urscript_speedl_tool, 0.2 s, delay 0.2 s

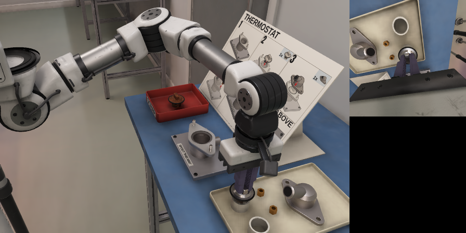R 147 497 445, 0 100 0, -95 0 -32, 11. Camera 568, 0 58 81, 100 0 0

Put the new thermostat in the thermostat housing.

speedl(in_tool([-0.011, 0.004, -0.053, 0.00, 0.00, 0.00]), a=5)
rq_move(255)
